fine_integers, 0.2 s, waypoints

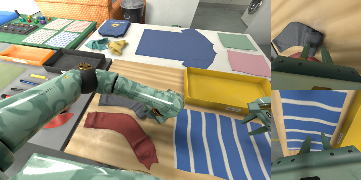R 354 -375 981, 0 0 -100, 95 31 0, 33. L 399 -2 882, 25 33 -91, -55 -73 -41, 36. Base. Head 10 52. Camera 127 13 1405, 61 11 -79, 17 -99 0
35377,-37498,98099,18449,25414,-2,3299,39904,-182,88153,-25931,8673,-1913,3575,0,0,0,1734,9071

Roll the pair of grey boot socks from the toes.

35434,-37546,98090,18339,25461,-42,3299,40066,50,87553,-25941,8670,-1945,3575,-65,4,-1,1730,9072
